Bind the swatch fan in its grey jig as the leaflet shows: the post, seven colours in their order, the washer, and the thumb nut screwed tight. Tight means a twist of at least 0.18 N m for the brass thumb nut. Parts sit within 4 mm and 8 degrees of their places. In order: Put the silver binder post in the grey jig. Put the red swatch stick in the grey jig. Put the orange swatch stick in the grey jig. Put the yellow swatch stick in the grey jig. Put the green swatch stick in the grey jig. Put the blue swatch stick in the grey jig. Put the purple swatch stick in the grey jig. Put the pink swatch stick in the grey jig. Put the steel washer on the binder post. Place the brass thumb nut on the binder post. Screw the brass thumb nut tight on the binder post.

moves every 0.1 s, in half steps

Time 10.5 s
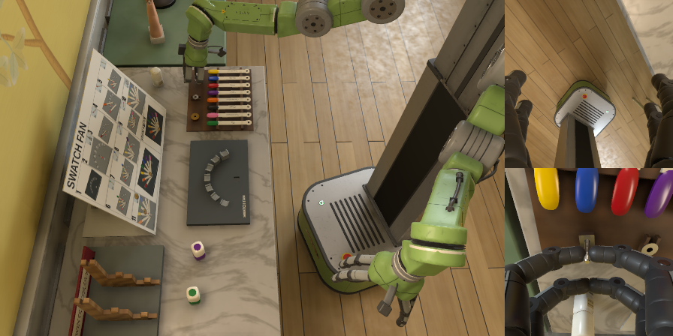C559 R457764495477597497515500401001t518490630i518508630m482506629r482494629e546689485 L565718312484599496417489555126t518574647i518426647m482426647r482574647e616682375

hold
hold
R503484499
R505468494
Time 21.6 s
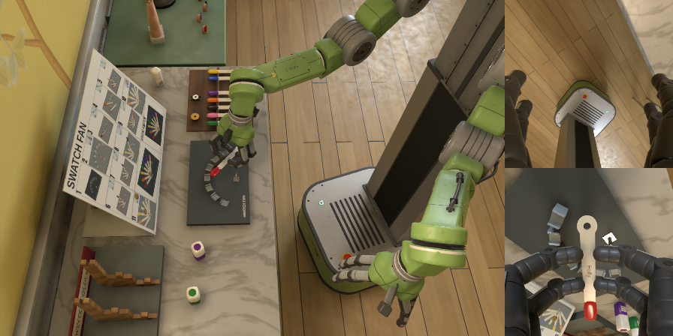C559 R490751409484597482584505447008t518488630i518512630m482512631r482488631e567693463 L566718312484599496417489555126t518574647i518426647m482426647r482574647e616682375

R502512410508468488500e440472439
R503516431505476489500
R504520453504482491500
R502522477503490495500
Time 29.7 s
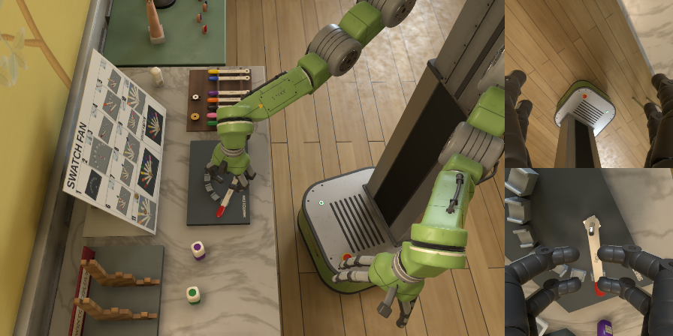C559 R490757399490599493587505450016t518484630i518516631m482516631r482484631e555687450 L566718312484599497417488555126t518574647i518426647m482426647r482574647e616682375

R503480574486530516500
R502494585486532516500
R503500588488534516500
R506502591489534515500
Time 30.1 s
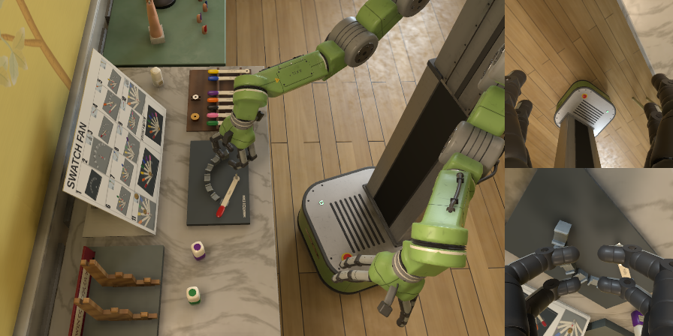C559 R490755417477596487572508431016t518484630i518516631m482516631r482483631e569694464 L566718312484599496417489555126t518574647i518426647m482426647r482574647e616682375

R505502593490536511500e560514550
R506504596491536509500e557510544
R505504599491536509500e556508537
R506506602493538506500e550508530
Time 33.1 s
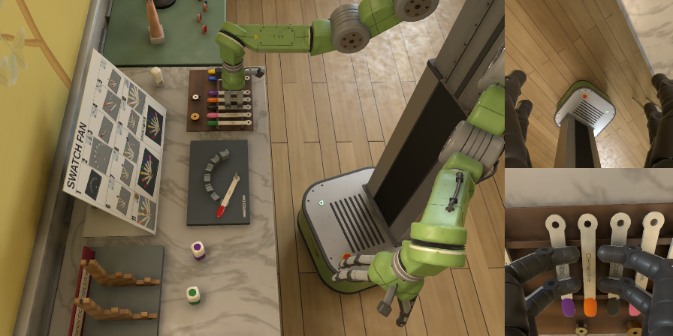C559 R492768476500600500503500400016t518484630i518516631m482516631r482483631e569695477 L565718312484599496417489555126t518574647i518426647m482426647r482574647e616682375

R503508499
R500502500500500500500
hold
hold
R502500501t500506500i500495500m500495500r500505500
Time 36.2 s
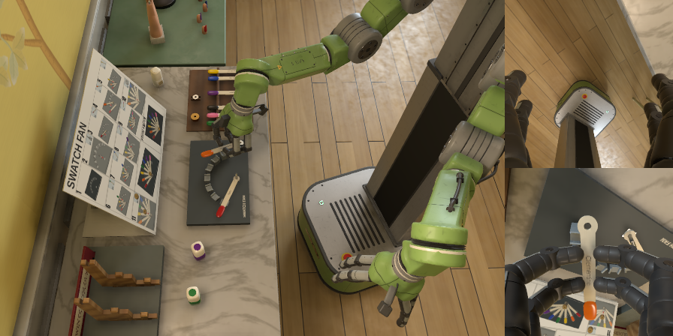C559 R489750417476596484557501418008t518488631i518512631m482512631r482488631e570694466 L566718312484599496417489555126t518574647i518426647m482426647r482574647e616682375

R495508407508476488500
R498514420508478488500
R499518440508482488500
R500520462506488492500
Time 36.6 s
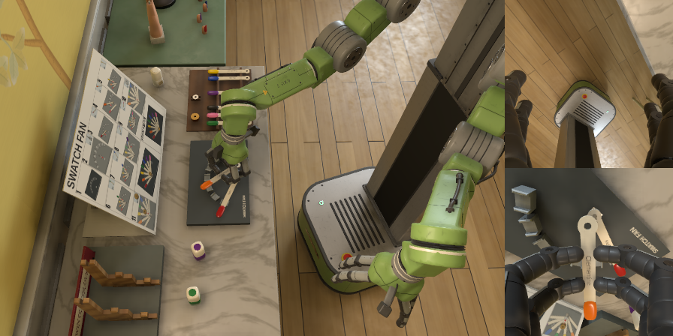C559 R488754400486598488570501428008t518488631i518512631m482512631r482488631e558689454 L565718312484599496417489555126t518574647i518426647m482426647r482574647e616682375

R500520480503494495500
R501518494501496498500
R502510501
hold
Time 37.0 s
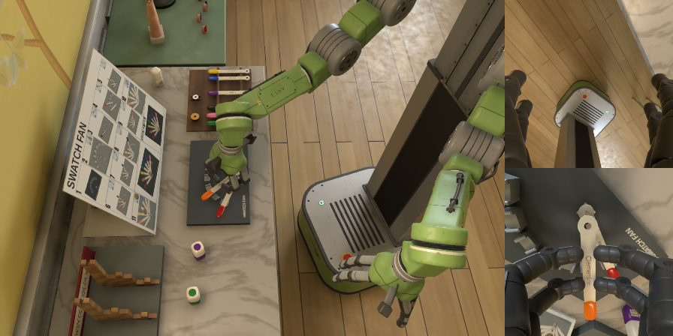C559 R488757397489599489572500431008t518488631i518512631m482512631r482488631e555688451 L566718312484599496417489555126t518574647i518426647m482426647r482574647e616682375

R501500503
hold
hold
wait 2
R502498505
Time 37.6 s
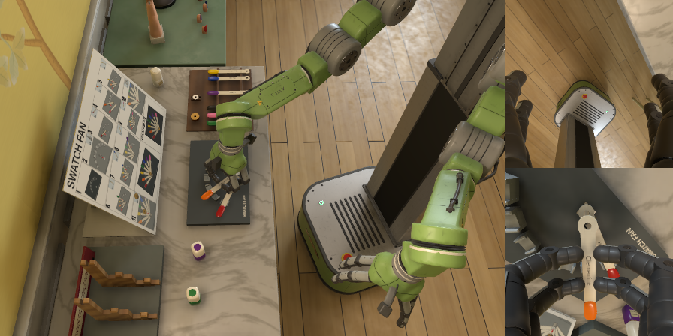C559 R488758397489599489572500431008t518488631i518512631m482512631r482488631e555688451 L566718312484599496417489555126t518574647i518426647m482426647r482574647e616682375

hold
hold
hold
R499500502
R497502501
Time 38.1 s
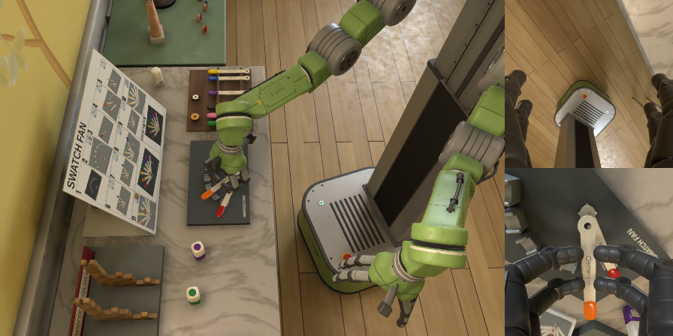C559 R487758397489599489572500431008t518488631i518512631m482512631r482488631e555688451 L566718312484599496417489555126t518574647i518426647m482426647r482574647e616682375

R499502502
R501502503
R501504503
R501506503
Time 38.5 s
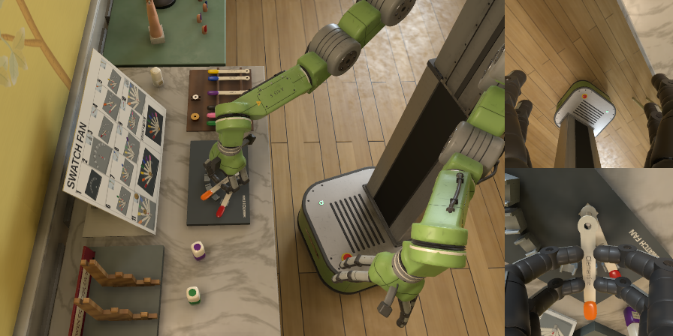C559 R487759397489599489572500431008t518488631i518512631m482512631r482488631e555688451 L566718312484599496417489555126t518574647i518426647m482426647r482574647e616682375

R501506503
R501506503
R501508503
R502510501
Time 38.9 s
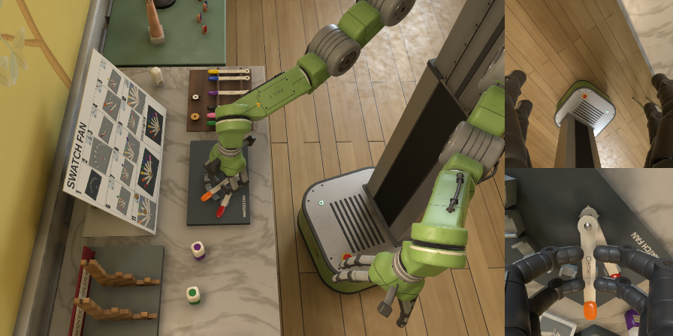C559 R487761397489599489572500431008t518488631i518512631m482512631r482488631e555689451 L566718312484599496417489555126t518574647i518426647m482426647r482574647e616682375

R502510501501500498500
R502508501
R501506503501500498500
Rt500506497i500489494r500513492
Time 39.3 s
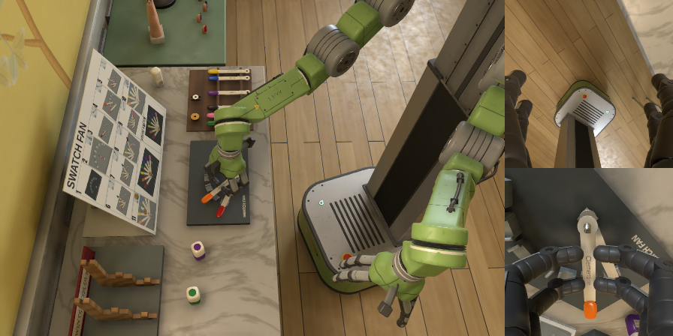C559 R487762397491599490572500431008t518488631i518512631m482512631r482488631e554689450 L566718312484599496417489555126t518574647i518426647m482426647r482574647e616682375

hold
hold
R499510502507500494500e482502483
R500522500515500487500e462486467
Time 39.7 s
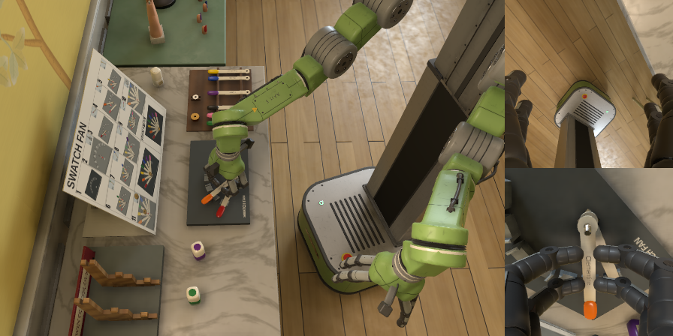C559 R487765397493600493572500431008t518488631i518512631m482512631r482488631e553689449 L566718312484599496417489555126t518574647i518426647m482426647r482574647e616683375

R498524499515500487500
R498516499509500491500
R501508503504500495500
R501500503
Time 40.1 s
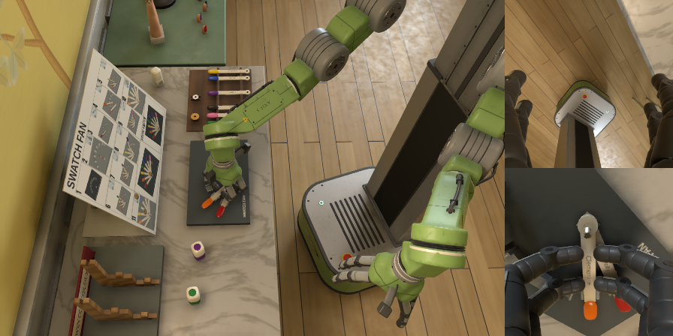C559 R487768397499600500572500430008t518488631i518512631m482512631r482488631e546685444 L566718312484599496417489555126t518574647i518426647m482426647r482574647e616683375

R501500503500500500500
hold
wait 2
R501498503t500505497i500491495m500490494r500510494
Rt500502499i500497498m500497498r500503498
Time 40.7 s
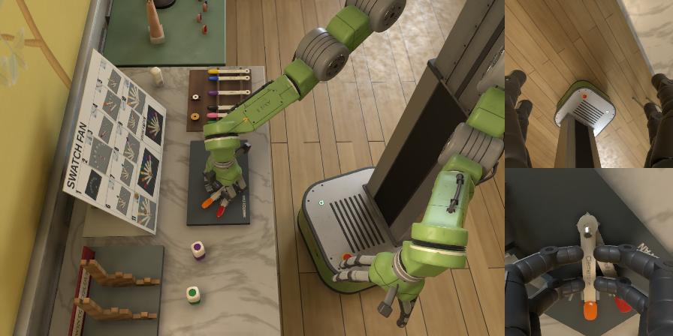C559 R487768397499600500572500430008t518488631i518512631m482512631r482488631e546685444 L566718312484599496417489555126t518574647i518426647m482426647r482574647e616683375

R501496503t500499500i500501500m500501500r500499500
R501492503t500498500
R501478503t500497500i500502500m500502500r500497500
R502464505499502502500t500497500i500503500m500503500r500497500
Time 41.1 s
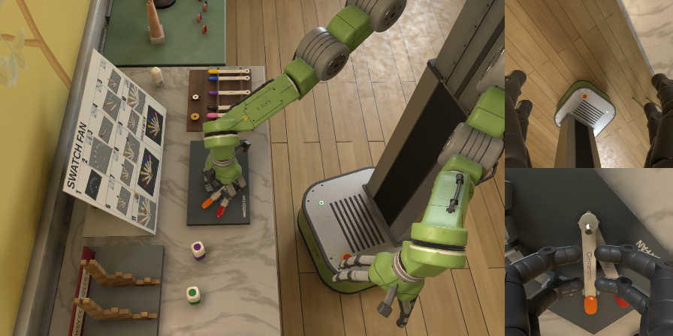C559 R487765397499600499572500430012t518486631i518514631m482514631r482486631e547685444 L565718312484599496417489555126t518574647i518426647m482426647r482574647e616683375

R501452521494508508500t500497500i500503500m500503500r500497500
R503448546491514514500
R507462574490518517500t500499500
R507480594490520517500
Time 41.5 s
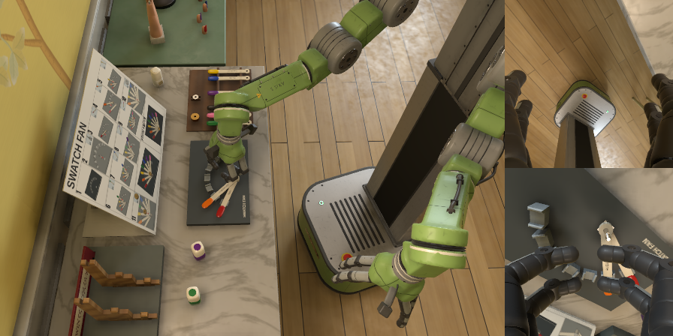C559 R487756405490599494565502424016t518484631i518516631m482516631r482484631e556690454 L566718312484599497417488555126t518574647i518426647m482426647r482574647e616683375

R508496605491520515500
R506500606492520516500
R506504605495520515500
R506504605496520514500
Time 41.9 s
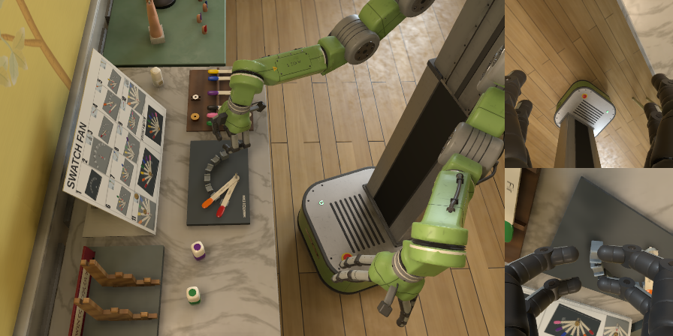C559 R488755430476597490552504415017t518483631i518516631m482516631r482484631e571696468 L566718312484599496417489555126t518574647i518426647m482426647r482574647e616683375

R507502603497520512500
R507502603498520510500
R507504603498520510500
R507504603498520508500
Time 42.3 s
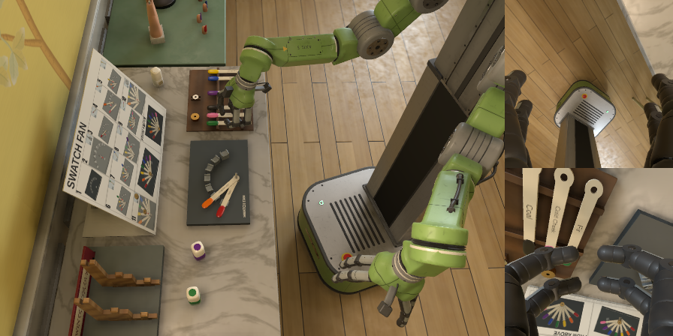C559 R489756449469595491540505409017t518483631i518516631m482516631r482484631e583699475 L566718312484599496417488555126t518574647i518426647m482426647r482574647e616683374

R507504603499520506500
R507504603500520504500
R508504601501520503500e521496503
R507504603502520501500e513494501
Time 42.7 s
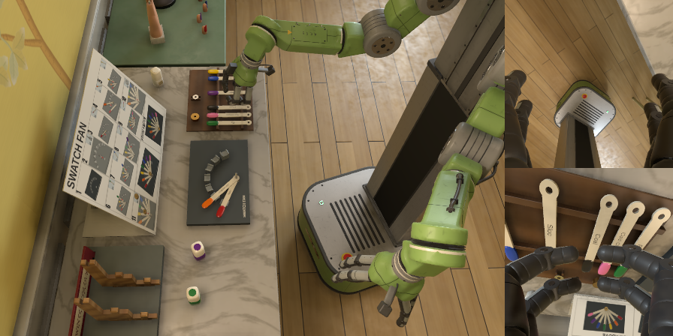C559 R490757473464593495525505403017t518484631i518516631m482516631r482484631e589699477 L566718312484599496417489555126t518574647i518426647m482426647r482574647e615683374

R507504603501520498500e502496501
R508506601499520497500e493500501
R506504600497520496500e483500503
R507504598496520494500e476498509
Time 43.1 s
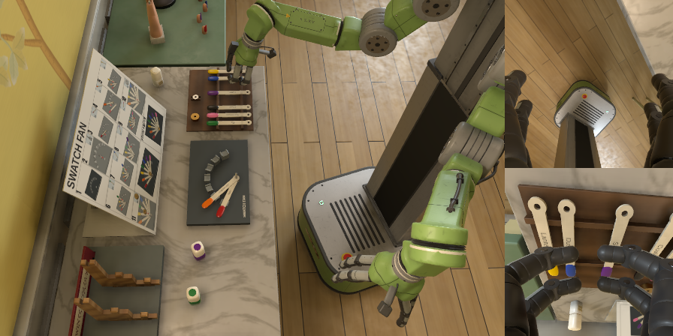C559 R491758495466594498511502401017t518483631i518516631m482516631r482484631e588699478 L566718312484599496417489555126t518574647i518426647m482426647r482574647e616683375

R506504587496516494500
R505502566498512495500
R505502537500508496500
hold
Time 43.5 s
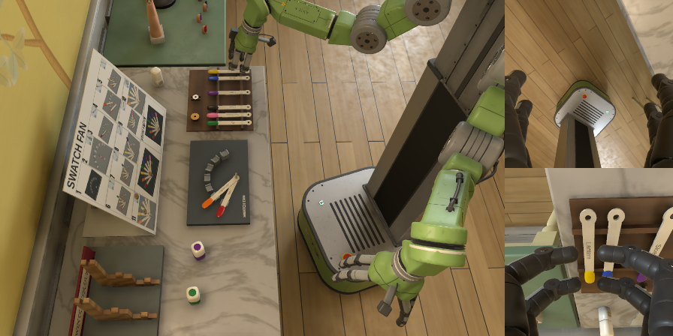C559 R492759506469595499503500400017t518483631i518516631m482516631r482484631e584698480 L565718312484599496417489555126t518574647i518426647m482426647r482574647e616683375

R502498501
hold
hold
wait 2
R501498498
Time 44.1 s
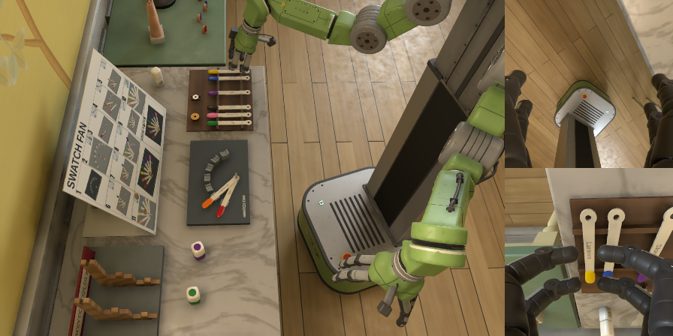C559 R492759506470595499503500400017t518484631i518516631m482516631r482484631e583698480 L565718312484599496417489555126t518574647i518426647m482426647r482574647e616683375

hold
hold
hold
R496510503499500488500
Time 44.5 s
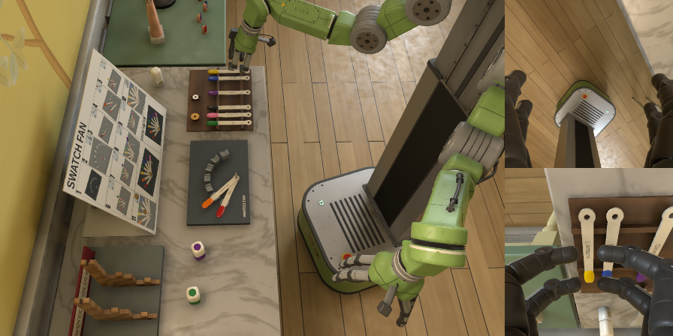C559 R492758506470595499503500400017t518483631i518516631m482516631r482484631e584698480 L565718312484599496417489555126t518574647i518426647m482426647r482574647e616683375

R490520502500500476500
R488524501501500470500
R491526500502500468500
R496524500500500471500
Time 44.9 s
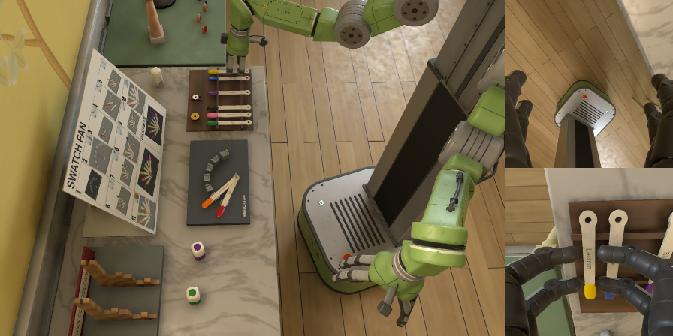C559 R490764506489599500503500400017t518483631i518516631m482516631r482484631e571696483 L565718312484599496417489555126t518574647i518426647m482426647r482574647e616683375

R500520500499500478500
R504518500501500487500
R504514500
R503508499
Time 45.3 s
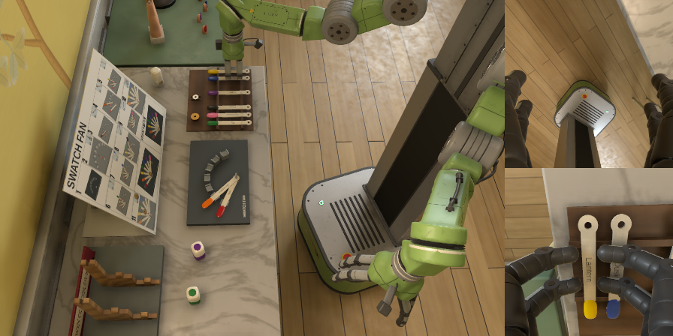C559 R491768506500600500503500400017t518483631i518516631m482516631r482484631e564695485 L565718312484599496417489555126t518574647i518426647m482426647r482574647e616683375

R502502501500500500500
hold
Rm500501500
Rt500504500i500497500m500497500r500503500
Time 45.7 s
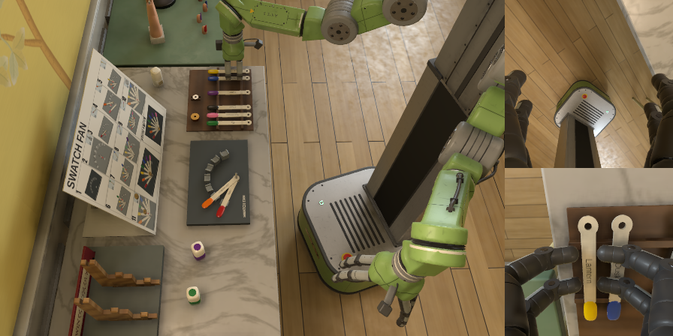C559 R491768506500600500503500400016t518484631i518516631m482516631r482484631e564695485 L565718312484599496417489555126t518574647i518426647m482426647r482574647e616683375

Rt500506500i500495500m500495500r500505500
Ri500495500r500505500
Rt500504500i500495500m500495500r500505500
Rt500500499i500498499m500498499r500502499
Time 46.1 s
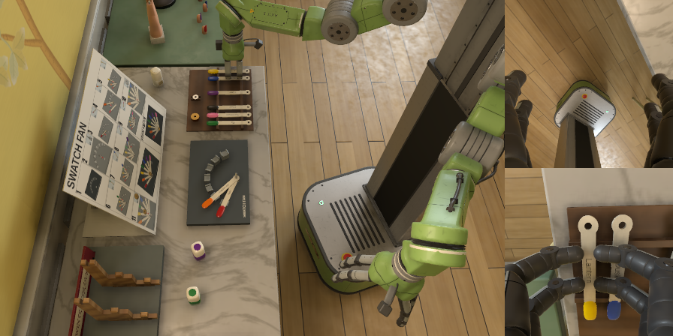C559 R491768506500600500503500400008t518488631i518512632m482512631r482488632e564695485 L566718312484599496417489555126t518574647i518426647m482426647r482574647e616683375

Rt500502497i500494496m500494496r500505496
Rt500503497i500493496r500506496
Ri500493496m500493496r500507496
Rt500504498r500508496
Rt500505497i500492495m500492495r500509495
Ri500491495m500491495r500510495
R500496500t500506496i500490494m500490494r500511494
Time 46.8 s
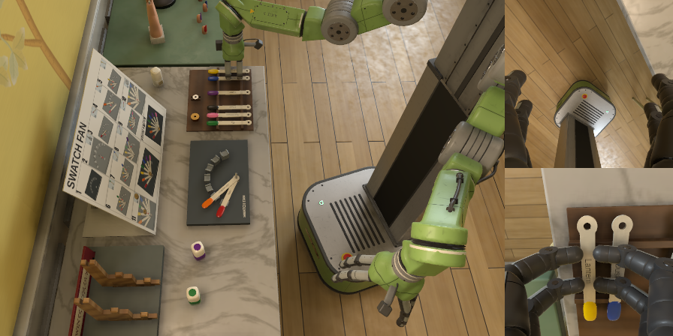C559 R491768506500600500503500400008t518488630i518512631m482512631r482487631e564695485 L566718312484599496417489555126t518574647i518426647m482426647r482574647e616683375

R500484500
R501468498499500502500
R503448488501498507500
R502436472504494515500
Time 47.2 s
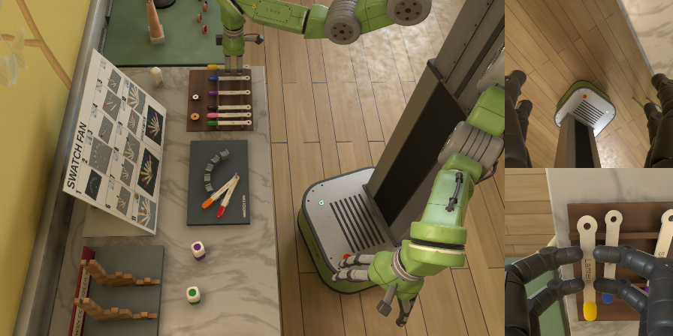C559 R490760505496600501504501400008t518488630i518512631m482512631r482487631e566694484 L565718312484599496417489555126t518574647i518426647m482426647r482574647e616683375

R500440443504490520500
R499454416501490522500t500507496i500489493m500489493r500512493
R498472400499490522500
R498484395498490519500
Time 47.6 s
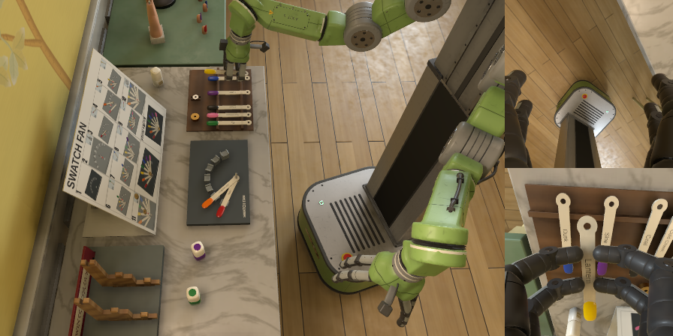C559 R490752487481598502511504401008t518488630i518512631m482512630r482487631e577696479 L566718312484599496417489555126t518574647i518426647m482426647r482574647e616683375

R498492395495488515500
R496494395493488515500
R496496395492488512500
R498496395491488509500
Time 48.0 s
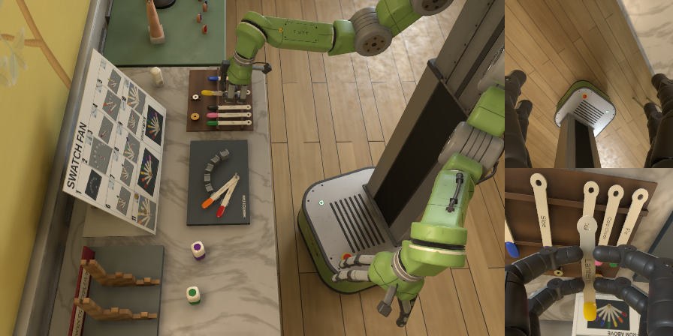C559 R488751464472596496519502402008t518488630i518512631m482512630r482487631e582697477 L565718312484599496417489555126t518574647i518426647m482426647r482574647e616683375

R496494395492488507500
R496496395494488504500
R496498395493488501500
R494500395495488497500
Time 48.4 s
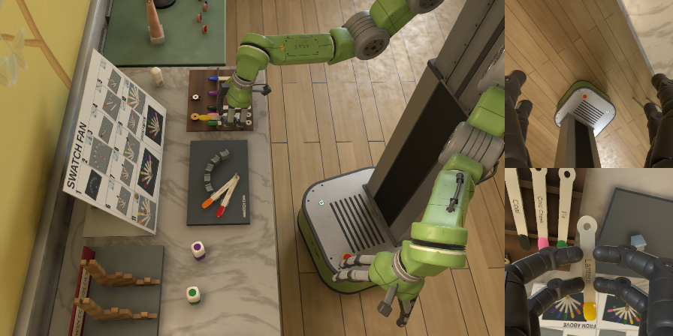C559 R487750444470595491526499404008t518488630i518512631m482512630r482487631e579698474 L566718312484599496417489555126t518574647i518426647m482426647r482574647e616683375

R494500395495490496500
R494498394499490493500
R496502395502490492500
R494502395504488491500
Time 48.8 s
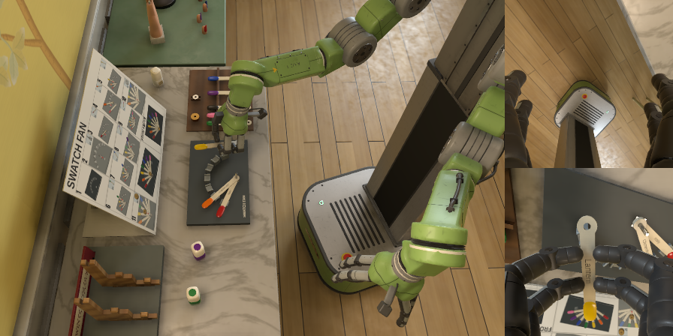C559 R486751419476597490534498406008t518488630i518512631m482512630r482487631e569696466 L565718312484599496417489555126t518574647i518426647m482426647r482574647e616683375

R495506403505490489500
R496510414505492489500
R497518435505492489500
R499520455503494493500
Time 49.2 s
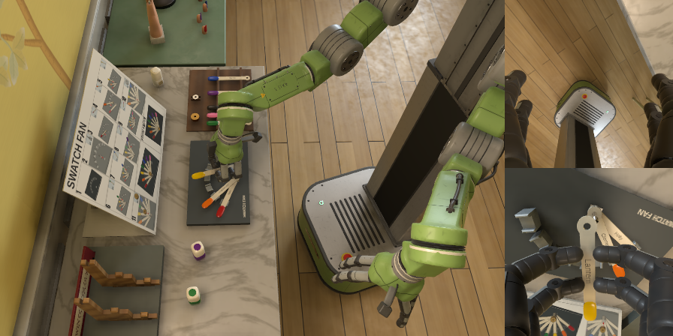C559 R485753403484598493539500408008t518488630i518512631m482512630r482487631e558691454 L565718312484599496417489555126t518574647i518426647m482426647r482574647e616683375

R499522478502496496500
R501520494
R501510503
hold
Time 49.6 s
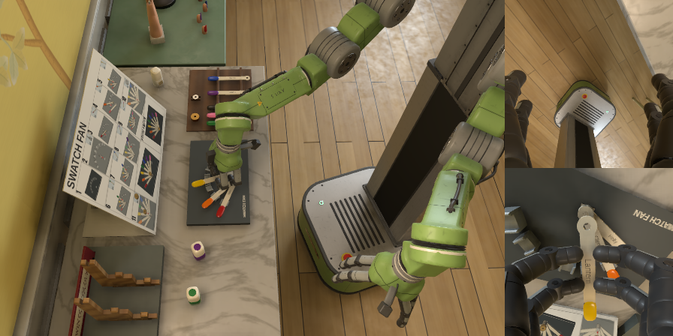C559 R485757400486599494541500409008t518488630i518512631m482512630r482487631e555691451 L566718312484599496417489555126t518574647i518426647m482426647r482574647e616683375

R501500503
hold
hold
R501502503
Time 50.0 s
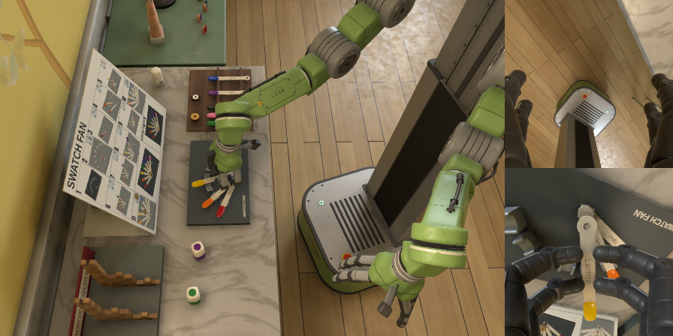C559 R485758400486599493541500409008t518488630i518512631m482512630r482487631e555691451 L566718312484599496417489555126t518574647i518426647m482426647r482574647e616683375

R500504504
R500506504
R501506503
R501508503
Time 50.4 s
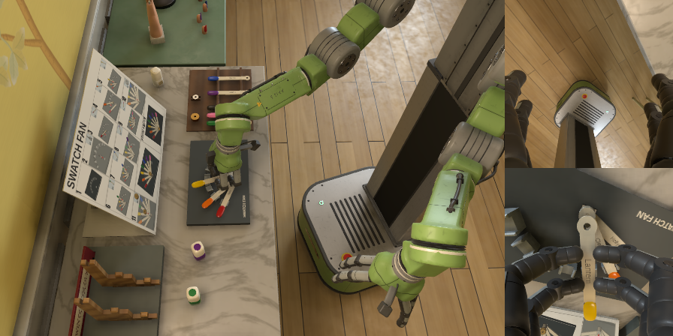C559 R485759400486599493541500409008t518488630i518512631m482512630r482487631e555691451 L566718312484599496417489555126t518574647i518426647m482426647r482574647e616683375

R502508501
R504508502
R504508502
R501510503501500498500
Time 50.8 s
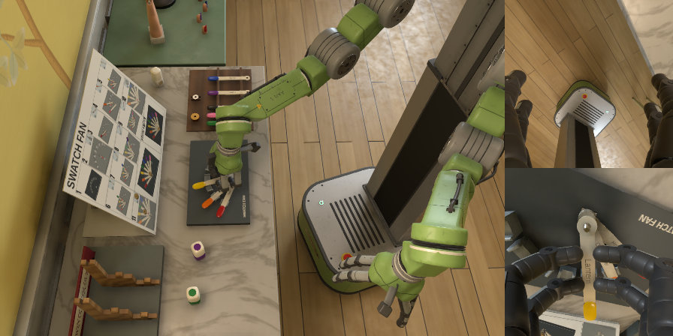C559 R485762400486599494541500409008t518488630i518512631m482512630r482487631e555692451 L566718312484599496417489555126t518574647i518426647m482426647r482574647e616683375

R499510502
R499504502501502498500
hold
R502498501500500500500
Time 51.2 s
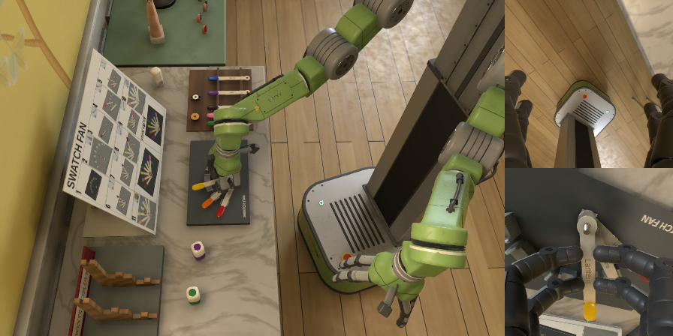C559 R485763400487599495540500408008t518488630i518512631m482512630r482487631e554691450 L565718312484599496417489555126t518574647i518426647m482426647r482574647e616683375

hold
hold
R499510502504500491500
R497520501508500482500
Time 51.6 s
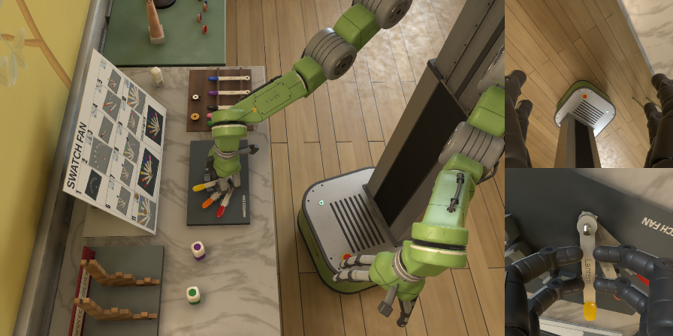C559 R485764400491600497540500408008t518488630i518512631m482512630r482487631e553690449 L566718312484599496417489555126t518574647i518426647m482426647r482574647e616683375

R498520499507500481500
R500514500504500486500
R501506503
hold
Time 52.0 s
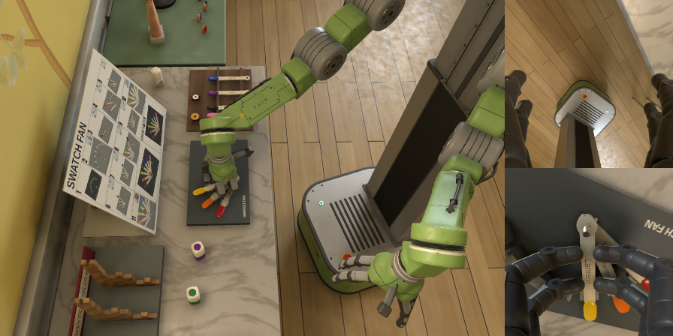C559 R485767400500600500540500408008t518488630i518512630m482512630r482487631e546686445 L566718312484599496417489555126t518574647i518426647m482426647r482574647e616683375

hold
R501500503500500500500
hold
Rt500505497i500491495m500491495r500509495
R502498501t500502499i500497499m500497499r500503499
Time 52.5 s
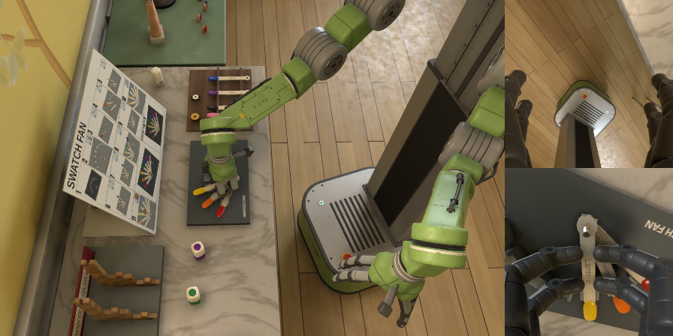C559 R485767400500600500540500408008t518488630i518512630m482512630r482487631e546686445 L566718312484599496417489555126t518574647i518426647m482426647r482574647e616683375

Rt500499500i500501500m500501500r500499500
R501496503t500498500
R501492503t500497500i500503500m500503500r500497500
R501478503499500502500t500497500i500504500m500504500r500497500
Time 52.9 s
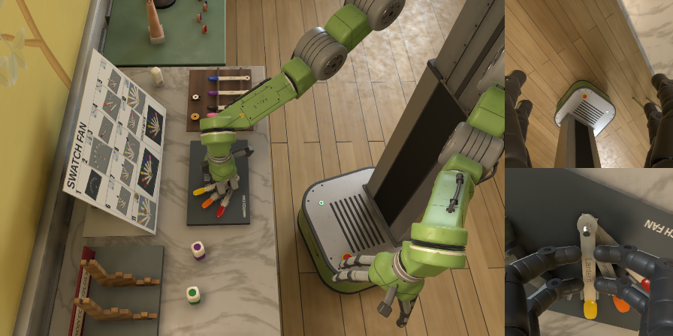C559 R485766400500600500540500408011t518486630i518513630m482513630r482486631e546686445 L565718312484599496417489555126t518574647i518426647m482426647r482574647e616683375

R502464505498502504500r500497500
R506454520494506513500
R507452541487512523500
R514466568486516526500
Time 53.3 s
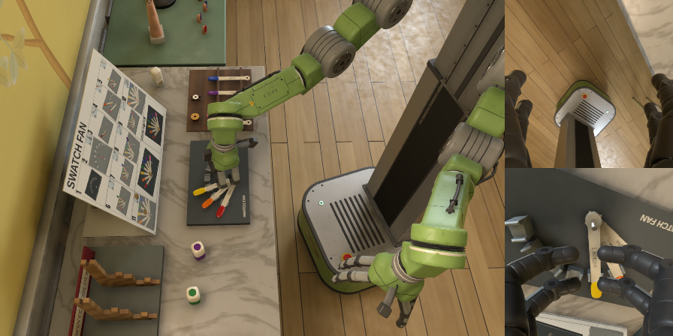C559 R485758404490599495536499407016t518484630i518516631m482516630r482484631e554690452 L565718312484599497417489555126t518574647i518426647m482426647r482574647e616682375

R518484590487518527500
R522498601491520524500
R521504602494520522500
R519508601497520516500
